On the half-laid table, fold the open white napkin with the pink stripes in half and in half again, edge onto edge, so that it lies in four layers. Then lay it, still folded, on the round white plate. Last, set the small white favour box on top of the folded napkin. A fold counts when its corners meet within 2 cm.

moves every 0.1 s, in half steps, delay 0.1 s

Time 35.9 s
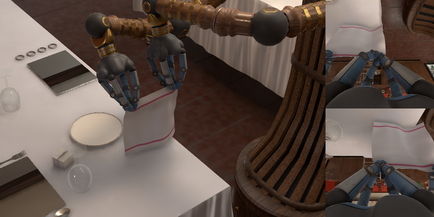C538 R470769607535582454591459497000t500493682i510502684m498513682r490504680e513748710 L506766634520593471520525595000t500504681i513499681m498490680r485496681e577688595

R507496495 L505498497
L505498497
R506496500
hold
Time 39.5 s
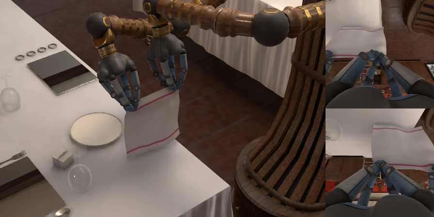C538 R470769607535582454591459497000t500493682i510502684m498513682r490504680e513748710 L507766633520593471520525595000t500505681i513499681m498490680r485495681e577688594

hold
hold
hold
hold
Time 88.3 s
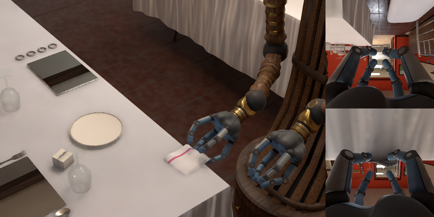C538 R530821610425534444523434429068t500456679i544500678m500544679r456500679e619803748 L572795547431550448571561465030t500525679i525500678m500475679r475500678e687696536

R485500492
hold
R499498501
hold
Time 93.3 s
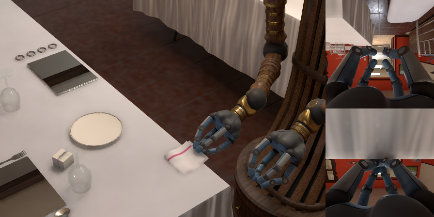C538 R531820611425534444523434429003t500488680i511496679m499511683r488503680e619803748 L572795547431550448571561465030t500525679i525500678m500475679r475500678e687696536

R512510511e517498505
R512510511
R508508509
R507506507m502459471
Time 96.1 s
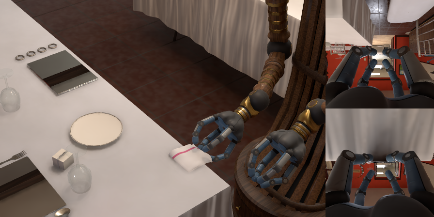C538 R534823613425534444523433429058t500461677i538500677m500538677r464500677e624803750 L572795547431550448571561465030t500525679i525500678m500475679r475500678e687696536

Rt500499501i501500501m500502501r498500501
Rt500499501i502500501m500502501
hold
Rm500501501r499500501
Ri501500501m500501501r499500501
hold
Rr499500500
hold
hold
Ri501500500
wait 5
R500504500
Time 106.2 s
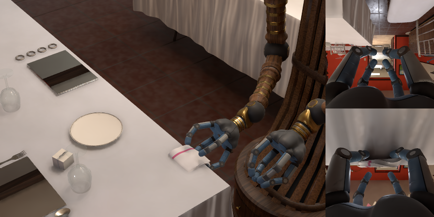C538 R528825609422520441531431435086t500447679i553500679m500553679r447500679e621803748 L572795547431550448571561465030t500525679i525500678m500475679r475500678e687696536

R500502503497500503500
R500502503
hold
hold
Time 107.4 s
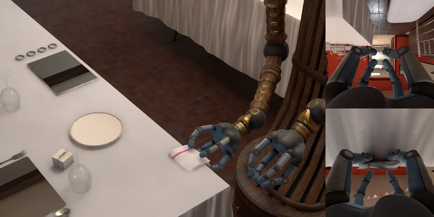C538 R529827609420510440537430439060t500460677i540500676m500540676r460500676e620803748 L572795547431550448571561465030t500525679i525500678m500475679r475500678e687696536

R504502501495500506500r493500503
hold
hold
R503498500499500501500
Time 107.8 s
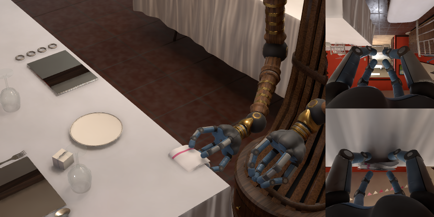C538 R530828609420505440539429441072t500454679i546500678m500546678r454500679e619804748 L572795547431550448571561465030t500525679i525500678m500475679r475500678e687696536

R507498495
R508496494499500501500
R505492497499500501500
R503488500
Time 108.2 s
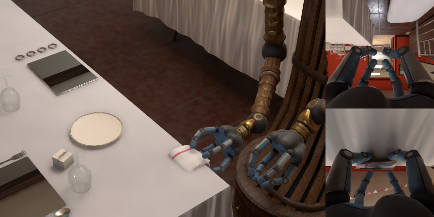C538 R531827607420504440540429442072t500454679i546500678m500546679r454500679e618804747 L572795547431550448571561465030t500525679i525500678m500475679r475500678e687696536

R503484503
R502482504
R500480503
R499480501
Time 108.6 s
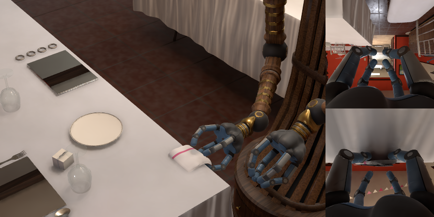C538 R532824607420504440540429442072t500454679i546500678m500546679r454500679e619804748 L572795547431550448571561465030t500525679i525500678m500475679r475500678e687696536

R500482503
R500482503
R501482501
R501482501
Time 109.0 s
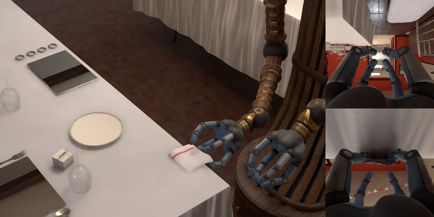C538 R531820607420504440540429442072t500454679i546500678m500546679r454500679e620803748 L572795547431550448571561465030t500525679i525500678m500475679r475500678e687696536

R500486503
hold
hold
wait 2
R499498504501500499500t500505500i496500500m500496500r505500500
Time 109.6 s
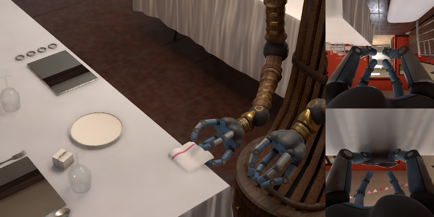C538 R532818607420504440540429442072t500454679i546500678m500546679r454500679e620803748 L572795547431550448571561465030t500525679i525500678m500475679r475500678e687696536

R498498506503500497500
R495500509502500494500t500505500i496500500m500496500r506500500
R494500510502500494500t500505500i496500500m500496500r506500500
R494500510504500496500t500505500i496500500m500496500r505500500
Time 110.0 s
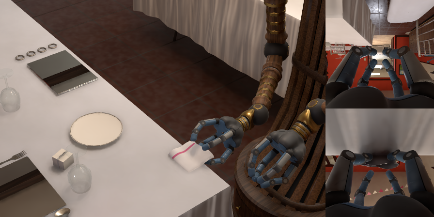C538 R531818608420507440538429441064t500459679i542500679m500542679r459500679e621803749 L572795547431550448571561465030t500525679i525500678m500475679r475500678e687696536

R494498510505500494500t500505500i496500500m500496500r506500500
R494498510505500494500t500505500i496500500m500496500r506500500
R495500509504500493500t500505500i496500500m500496500r506500500
R492500509504500493500t500505500i496500500m500496500r506500500
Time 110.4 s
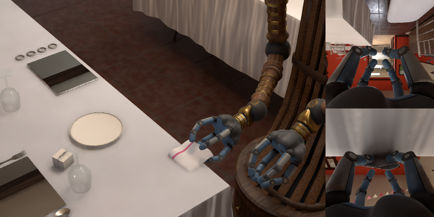C538 R529819610421512440535430438053t500465679i538500679m500538679r465500679e622803749 L572795547431550448571561465030t500525679i525500678m500475679r475500678e687696536

R492500509505500494500t500505500i496500500m500496500r506500499
R494498510505500494500t500505500i496500500m500496500r506500499
R494498510504500493500t500505500i495500500m500496500r505500500
R492500512504500493500t500505500i495500500m500496500r505500500
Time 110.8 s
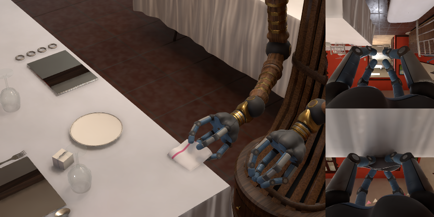C538 R528819611422519441532431436042t500471679i534500679m500533679r472500679e623803750 L572795547431550448571561465030t500525679i525500678m500475679r475500678e687696536

R492500512505500494500t500505500i495500500m500495500r505500500
R495500509507500493500t500505500i495500500m500495500r505500500
R496498507507500493500t500505500i495500500m500495500r505500500
R497498503504500493500t500505500i495500500m500495500r505500500
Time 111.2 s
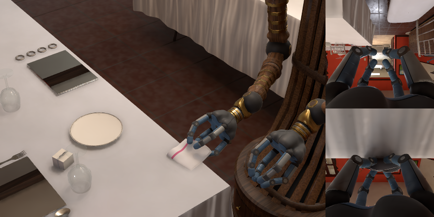C538 R526820613423525442528432433031t500478679i528500679m500528679r478500679e623803750 L572795547431550448571561465030t500525679i525500678m500475679r475500678e687696536

R499500501504500493500t500505500i495500500m500495500r505500500
R501498501505500494500t500505500i495500500m500495500r505500500
R501498501505500494500t500505500i495500500m500495500r506500500
Rt500506500i494500500m500495500r506500500
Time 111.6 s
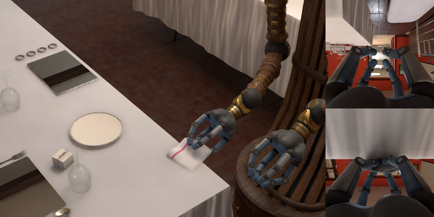C538 R526820614424532443525433430019t500484679i522500679m500522679r483500679e621803749 L572795547431550448571561465030t500525679i525500678m500475679r475500678e687696536

R499498501501500499500t500506500i494500500m500495500r507499500
Rt500507499i494500500m500494500r508499499
Rt500509498i494500499m500494499r507498498
Rt500507498i494500499m500494499r504498497
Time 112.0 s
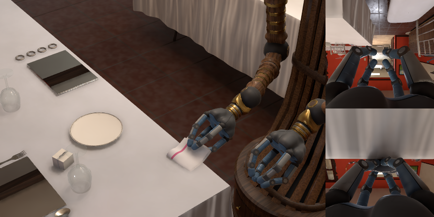C538 R526820613425534443524434429010t500487681i516500680m500517679r486502682e620803749 L572795547431550448571561465030t500525679i525500678m500475679r475500678e687696536

Rt500504497i493500499m500493499
Ri493500499
Ri492501498
Rt500505497i492501498r506497497
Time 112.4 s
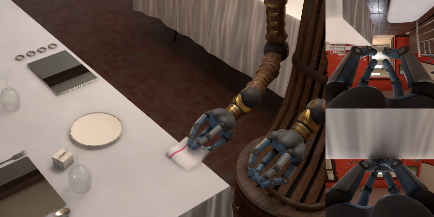C538 R526820613425534443524434429007t500488681i514499681m499515681r486503681e620803749 L572795547431550448571561465030t500525679i525500678m500475679r475500678e687696536

Rt500514493i483501490m501483490r518497490
Rt500522487i472501480m501471481r529497481
Rt500527483i465502473m502464474r536497474
hold
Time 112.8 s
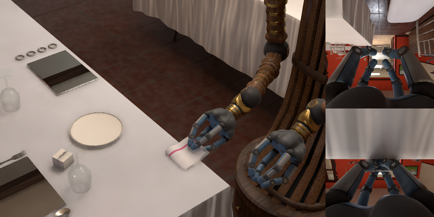C538 R526820613425534443524434429005t500489680i511497680m498513680r487504680e620803749 L572795547431550448571561465030t500525679i525500678m500475679r475500678e687696536

hold
hold
R499480501
R497460500
R496444499
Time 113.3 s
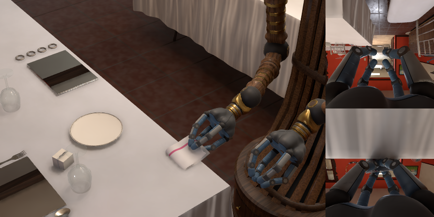C538 R526818613425534443523434429004t500490680i511497680m499513680r488505680e620803749 L572795547431550448571561465030t500525679i525500678m500475679r475500678e687696536

R490436502
R471442512500500497500
R449454521
R428466533501500499500
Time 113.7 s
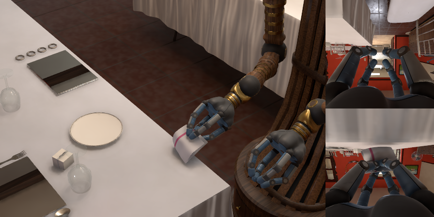C538 R523806614425535444523434429004t500490680i511497680m499513680r488505680e617804747 L572795547431550448571561465030t500525679i525500678m500475679r475500678e687696536

R417472539503500497500
R413474540503500497500
R414478539503500497500
R413476540503500497500
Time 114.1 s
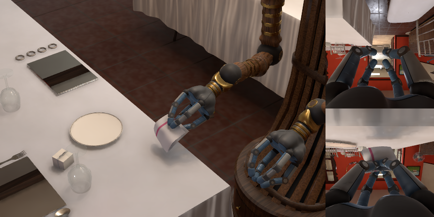C538 R505800621426538444521435428004t500490680i511497680m499513680r488505680e612804744 L572795547431550448571561465030t500525679i525500678m500475679r475500678e687696536

R413476540501500496500
R413484538501500496500
R414492533504500496500
R415500532504502496500
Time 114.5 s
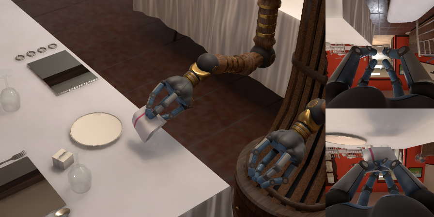C538 R486796629427540445520435427004t500490680i511497680m499513680r488505680e603805740 L572795547431550448571561465030t500525679i525500678m500475679r475500678e687696536

R418506529504500496500
R418508529505500494500
R417508528504500493500
R415508529504500493500
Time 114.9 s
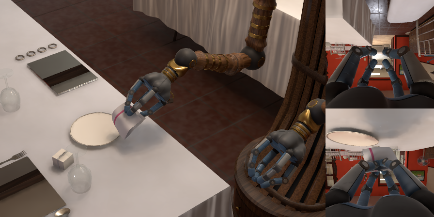C538 R467797635429545446517437424004t500490680i511497680m499513680r488505680e591804735 L572795547431550448571561465030t500525679i525500678m500475679r475500678e687696536

R418508529505500494500
R419508527505500494500
R426510526504500493500
R446516524504502493500
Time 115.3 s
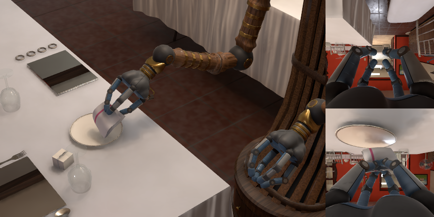C538 R448800641431551448514439422004t500490680i511497680m499513680r488505680e578801731 L572795547431550448571561465030t500525679i525500678m500475679r475500678e687696536

R471524517505500494500
R494530513505500494500
R506532511505500494500
R512534511505500494500
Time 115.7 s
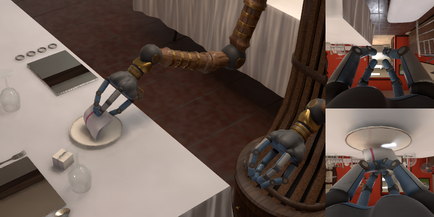C538 R440805644434556450511441420004t500490680i512497680m499513680r488505680e572799730 L572795547431550448571561465030t500525679i525500678m500475679r475500678e688696536

R510536509505502494500
R509530508504502496500
R507522507501500496500
hold
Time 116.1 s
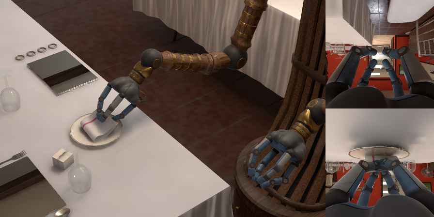C538 R442813646436560453508444418004t500490680i512497680m499513680r488505680e574800731 L572795547431550448571561465030t500525679i525500678m500475679r475500678e688696536

R502502504501500499500
hold
hold
R496496499
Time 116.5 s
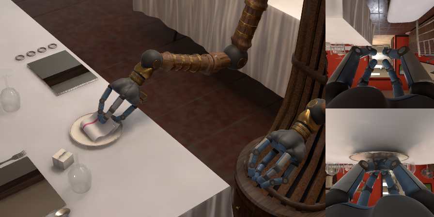C538 R443815647437562453507444417004t500490680i512497680m499513680r488505680e574800731 L572795547431550448571561465030t500525679i525500678m500475679r475500678e687696536

R491492495
R490494494499500501500e483496501
R491500495497500503500
R491504498496500504500
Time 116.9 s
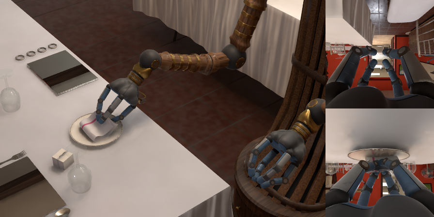C538 R441814645437561453508444417004t500490680i512497680m499513680r488505680e572799731 L572795547431550448571561465030t500525679i525500678m500475679r475500678e687696536

R494504498
R497504500499500501500
R500500503499500501500
hold
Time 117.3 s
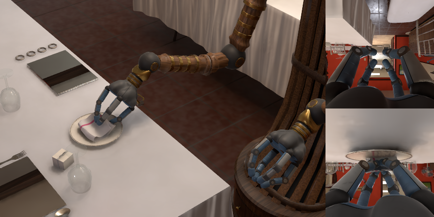C538 R440815644436559452509443418004t500490680i512497680m499513680r488505680e572799731 L572795547431550448571561465030t500525679i525500678m500475679r475500678e688696536

hold
Rt500525484i466503475m501466475r534496476
Rt500516488i476503483m501475482r524496483
Rt500497498i496503494m501494493r505496494
Rt500489500i510503499m501507498r491496499
Rt500487501i511503500m501510500r489496500
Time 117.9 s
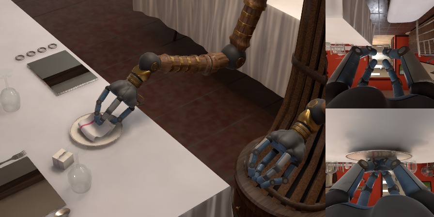C538 R440815644435559451509443419005t500489679i512497679m499513679r488505679e572799731 L572795547431550448571561465030t500525679i525500678m500475679r475500678e687696536

Rt500489500i511504500m501511501r488496501
Rt500496499i506501500m500506501r494498501
Rt500501499i501500500m500501500r499499500
hold
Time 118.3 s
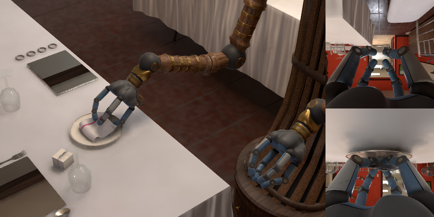C538 R440815644435559451509443419028t500476679i523500678m500523678r477500678e572799731 L572795547431550448571561465030t500525679i525500678m500475679r475500678e688696536

Rt500505498i493500497m500493497r507500497
Rt500509495i487500493m500486493r513500493
Rt500509495i486500493m500486493r514500493
Rt500505497i492500496m500492496r507500496
Rt500502499i496501498m500496498r503500498
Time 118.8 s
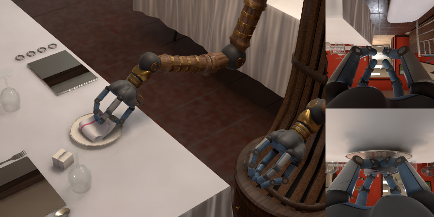C538 R440815644435559451509443419011t500484675i515499674m500514674r486500674e572799731 L572795547431550448571561465030t500525679i525500678m500475679r475500678e688696536

Rt500502500m501497499r502500499
Rt500501500i498501499m501498499
R507498507r501499500
R513496512t500500501i499501500m501500500r500499500
R518494516t500499501i501501501m501502501r498499501
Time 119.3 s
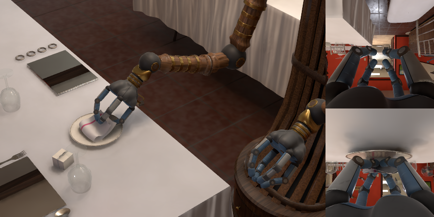C538 R440815645435559451509443419011t500484676i515499675m499514674r486501674e572800731 L572795547431550448571561465030t500525679i525500678m500475679r475500678e688696536

R521490519t500498501i502501502m501503502r497499502
R522488520t500498501i503501502m501503502r497500502
R522484520t500498501i503501502m501503502r497500502
R519472517i503500501m500503502r497500502
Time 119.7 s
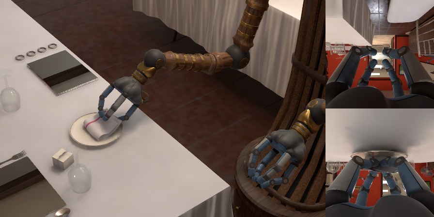C538 R445813648435559451509443419015t500482677i517500676m500517676r483500676e577801733 L572795547431550448571561465030t500525679i525500678m500475679r475500678e688696536

R516460515t500499501i502500501
R515450513i502500501m500502501r498500501
R515446513
R512454511
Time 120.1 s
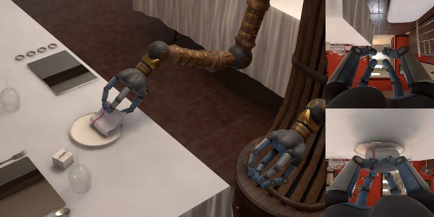C538 R449805651435559451509443419019t500480678i519500678m500519678r481500678e579801734 L572795547431550448571561465030t500525679i525500678m500475679r475500678e687696536

R507466507
R503482505t500497501i502500501m500502501r498500501
hold
hold
